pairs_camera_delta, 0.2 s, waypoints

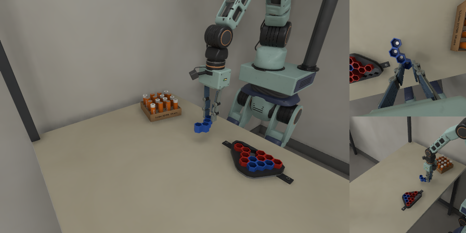R 135 -8 775, -1 87 49, -62 -39 68, 25. Base. Camera 462, 0 -87 -50

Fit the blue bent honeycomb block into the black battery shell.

position x=+20 y=-4 z=-28 rotation rx=+0.3 ry=-13.2 rz=-7.7 grip=-9
